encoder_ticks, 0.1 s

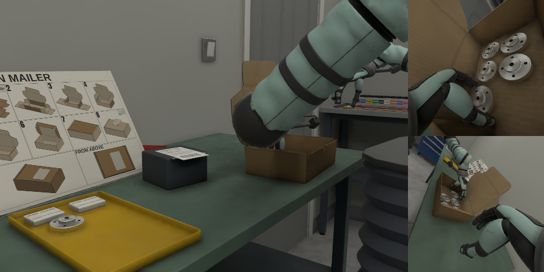R joints 15 61 6 90 132 -97 -29, 438 -399 167, 9 19 -98, 45 87 21, 44, tips 13 11 105, 18 68 105, 4 67 105. L joints 48 15 -58 87 46 -77 61, 467 -62 20, 0 0 -100, -84 55 0, 71, tips 13 1 104, 18 -79 105, 5 -86 105. Torso joints 320. Base. Camera -114 760 276, 70 -69 -18, -70 -71 0
2220,2739,2116,3067,3550,944,1714,44,13,11,105,18,68,105,4,67,105,2598,2222,1386,3039,2567,1171,2737,71,13,1,104,18,-79,105,5,-86,105,320,0,0,2048

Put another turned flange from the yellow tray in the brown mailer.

2219,2739,2117,3068,3550,944,1714,44,13,11,105,18,68,105,4,67,105,2619,2235,1414,3088,2618,1100,2759,72,13,1,104,18,-79,105,4,-88,105,320,0,0,2048
